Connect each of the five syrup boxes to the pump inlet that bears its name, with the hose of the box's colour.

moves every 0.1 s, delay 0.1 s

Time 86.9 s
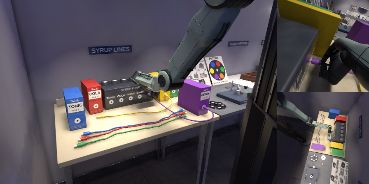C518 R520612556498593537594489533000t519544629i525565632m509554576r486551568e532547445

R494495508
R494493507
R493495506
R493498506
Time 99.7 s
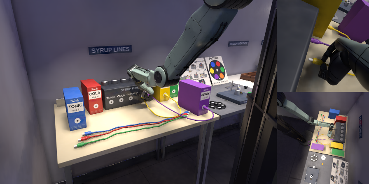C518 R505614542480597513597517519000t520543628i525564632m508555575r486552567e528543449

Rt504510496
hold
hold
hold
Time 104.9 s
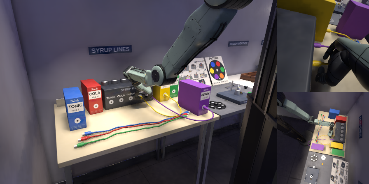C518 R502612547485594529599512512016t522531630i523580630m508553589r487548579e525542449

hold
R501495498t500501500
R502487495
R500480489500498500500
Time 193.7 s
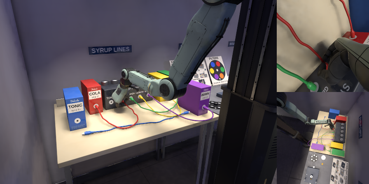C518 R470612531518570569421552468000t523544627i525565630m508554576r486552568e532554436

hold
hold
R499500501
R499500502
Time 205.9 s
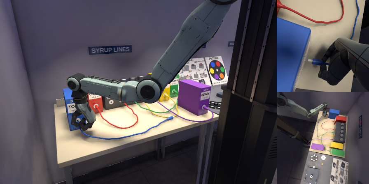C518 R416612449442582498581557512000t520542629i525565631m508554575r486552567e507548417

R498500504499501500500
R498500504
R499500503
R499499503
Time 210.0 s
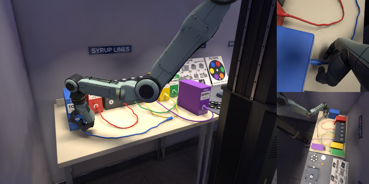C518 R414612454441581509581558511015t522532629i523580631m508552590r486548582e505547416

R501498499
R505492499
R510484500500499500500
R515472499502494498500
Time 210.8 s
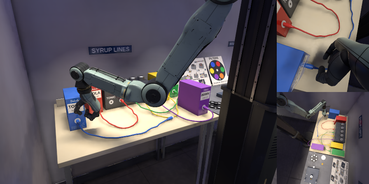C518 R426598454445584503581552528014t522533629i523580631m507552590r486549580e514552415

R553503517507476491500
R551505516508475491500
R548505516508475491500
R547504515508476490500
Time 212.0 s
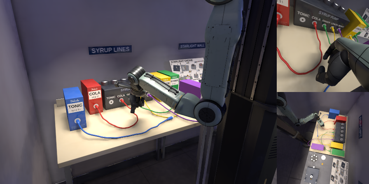C518 R491601473494600494513506599014t522533629i523580631m507552590r486549580e563564398

R545503513506478487500
R543504513506479488500
R543505513505480489500
R541506512504482490500
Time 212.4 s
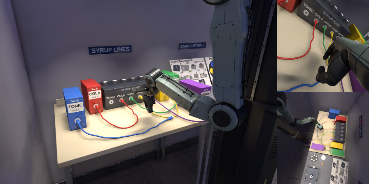C518 R512602480513599505479498598014t522533629i523580631m507552590r486549580e572562387

R539506512504484491500
R537507511504485491500
R535512510504486492500
R533520510503487493500
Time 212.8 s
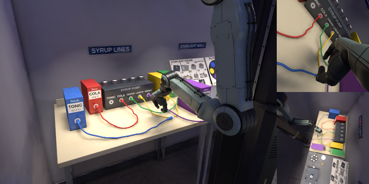C518 R530605486524596515454498589014t522533629i523580631m507552590r486549580e571560376

R528522508503490494500
R519518505502494496500
R510512503501497498500
hold
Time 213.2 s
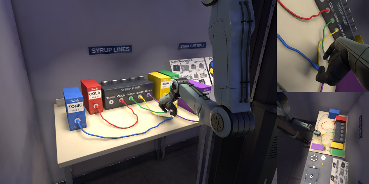C518 R542613489529593522440499580014t522533629i523580631m507552590r486549580e566560371

R500501500
hold
hold
R497505498t500503500i501496500
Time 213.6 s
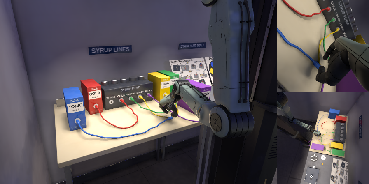C518 R543614490529593523440499580014t522533629i523580631m507552590r486549580e565560371

R495511496t500504500i501495500
R496516495i501495500
R497518497500499499500t500503500i500497500
R497516499
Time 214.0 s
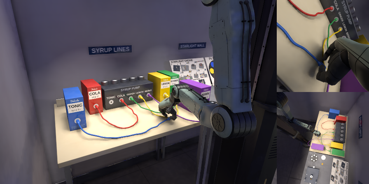C518 R542620488530593523440500580008t522537629i524575631m507552590r486549580e566559371

R498513500t500498500
R500507500t500501498i500496498m500500499r500500499
Rt501506497i501493498m501500496r500500496
Rt501511495i502489495
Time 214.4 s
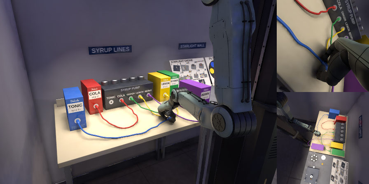C518 R541623489530593523439499579005t522538628i524572629m508552589r486549579e567559371

Ri501492497m500500496r500500496
R501503499t500503500i500496500m500500496r500500497
Rt500501501i500497501m500500496r500500497
Rt501508497i502492498m500500496r500501497
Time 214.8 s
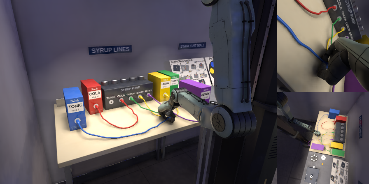C518 R541624489529593524439499579000t523543626i525567628m508552583r486549574e567560371

R501503499t502516492i503485493m500500496r500501497
R501503499t502517492i503484492m500500496r500501497
Rt502517492i503484492r500501497
Ri503484492m500501498r500501497
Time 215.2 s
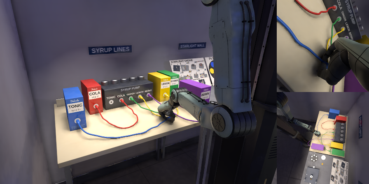C518 R541624489529593524439499579000t523544627i525566628m508552578r486550570e567560371

Rt502517491m500501498r500501498
Rt502518491i503483491m500501498r500501499
R500502498
R496494497498500499500
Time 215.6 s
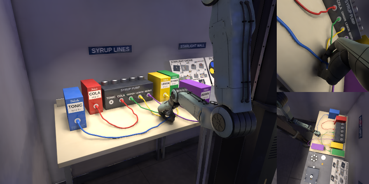C518 R541623489529593524439499579000t522544627i526566629m508553576r486551568e567560371

R489484495497498498500
R476474495496494496500
R464470493493490493500t502517491i502484491m500501500
R454470492491486491500t503519490i503482490
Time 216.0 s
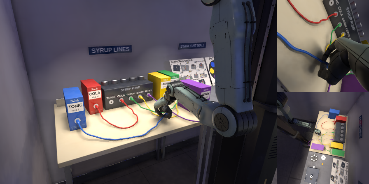C518 R533615486533592521434506575000t522544627i526566629m508554576r486551568e569560374

R449474493490484490500
R447480497490482489500
R446485501490479488500i504482489
R446490505491477488500
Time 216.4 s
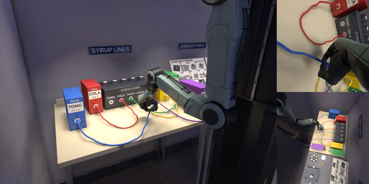C518 R511605484543588519420527554000t521544628i525565630m508554575r486551568e566564392

R447495509492477488500
R448498512494477487500
R450501515495476486500
R453504517497476486500
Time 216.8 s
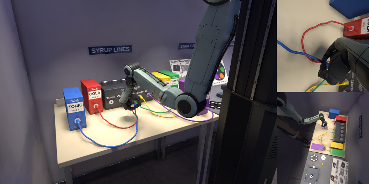C518 R488603489553580528415550520000t521544628i525565630m508554575r486551568e547563413

R456506519498478487500
R461507522500481488500
R466507524501484490500
R471508524501488492500
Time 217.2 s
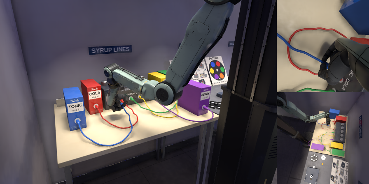C518 R470605499558568544426567493000t521544628i525565630m508554576r486551568e526555427

R477508524501493494500
R480508523501496496500
R482508522501497498500
R485507518501498499500
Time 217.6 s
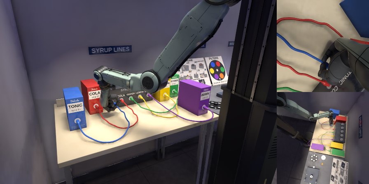C518 R459609510561561551435575487000t521544628i525565630m508554576r486551568e512545436

R490505512501499499500
R496502505
hold
R501500500t503517492i503484491r500501499
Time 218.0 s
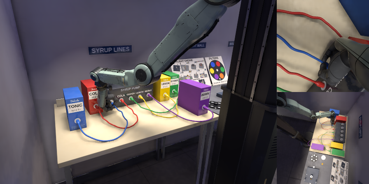C518 R456610514561559552437577487000t521544628i525565630m508554576r486551568e505538442

Rt502513494i502488494m500500499
R501502502502497500500t502509496i502491496r500501499
R503506506506491498500
R505507509509487496500
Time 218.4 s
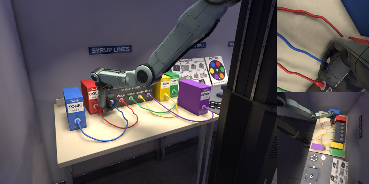C518 R456611515559558556437577486000t521543629i525566631m508554575r486553567e506539441

R504505511510486496500
R502503509508488497500t502512495i501489494m500500501r500499501
R501502505504494498500t502511495
Rt501510496i500490495
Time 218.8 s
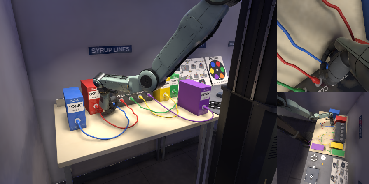C518 R457613520550547572444582485000t522543629i527566631m508554575r486552567e510544437

hold
hold
Rt502510495
hold
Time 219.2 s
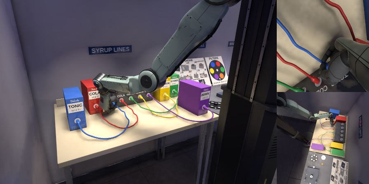C518 R457613520550547573445582485000t521543629i525566631m508554576r486552567e510544437

R501500499
hold
hold
R498499501501499500500
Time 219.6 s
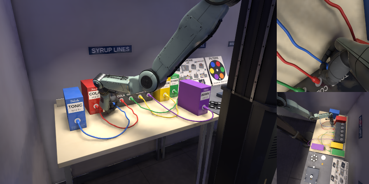C518 R457613520550547573445582485000t521543629i525566631m508554576r486552567e510544436

R495498502
R496498503501499500500
R497499503
R498500503
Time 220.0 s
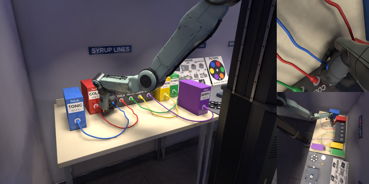C518 R456612521549546574445582486000t521543629i525566631m508554576r486552567e509544437

R498499503
hold
R499500501t502513493i502488493
Rt503515492i503486492
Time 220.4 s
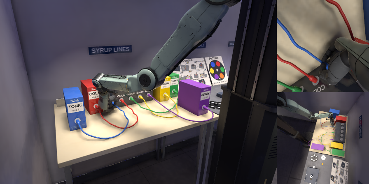C518 R455612522549546574445582486000t521543629i525566631m508554576r486552567e509543437

Rt503517491i503485490
R499499501499499502500t503519489i504482488
R499498501497498508500t503521488i504481487
R498497500496496515500t503521488
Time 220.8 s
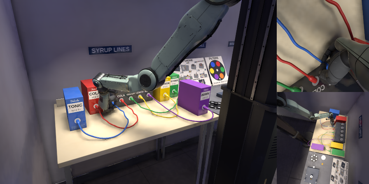C518 R455612522547548574443580484000t522543629i525565631m508554576r486552567e509543437

R498497500495495518500
R498496501495495518500
R497496500495495518500
R496496500495495519500
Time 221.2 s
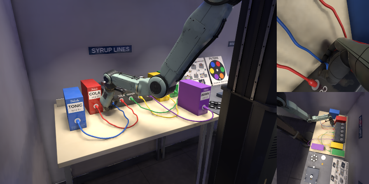C518 R454612521528564572426561474000t522543629i525565631m508554576r486552567e520550435

R496496501496495519500
R497495501496495518500
R497495501498497511500
R498497501500499504500
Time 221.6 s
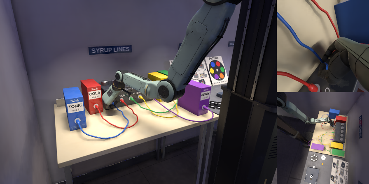C518 R453612521506573568414538466000t522543629i525565631m508554576r486552567e530555433

hold
hold
hold
R498497500
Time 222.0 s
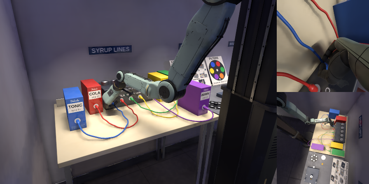C518 R453612521505573568414537465000t522543629i525565631m508554576r486552567e531555432

hold
hold
R497497500
R496496501
R495496503
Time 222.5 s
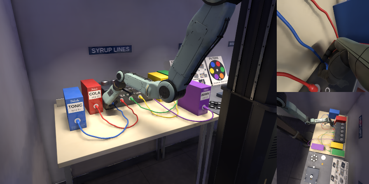C518 R453612521505573568414537465000t522543629i525565631m508554576r486552567e531555432

R495496506
R495496507
R494495508501499501500
R493495509
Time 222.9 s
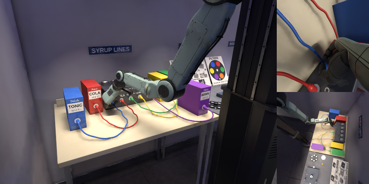C518 R452612522505574567414537465000t522543629i525565630m508554576r486552567e530554433

R493495508
R494494508
R494494507
R496495504
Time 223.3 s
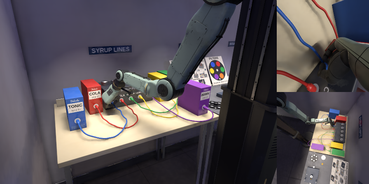C518 R451611523504574567414537465000t523543629i525565630m508554576r486552567e529554435

R497496501
R498497499
R499497498
hold
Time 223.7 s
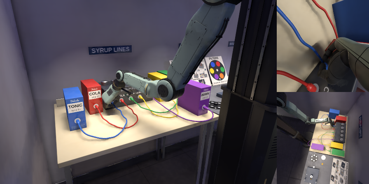C518 R451611523504573568414537465000t522543629i525565630m508554576r486552567e530554434

hold
Ri504481488
Rt502512493i502491493m500499503r500499503
Rt501495499i499510499m500498509r500499506
Rt500483501i498517499m500499508r500496509
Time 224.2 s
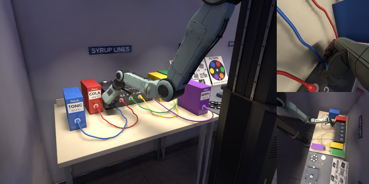C518 R451611523504573568414537465000t523543629i526566631m508554577r486551569e530554434

Rt499480501i496523500m500499509r500497508
Ri497517501m500500507r500499506
Rt499493500
Rt500498499i500502500
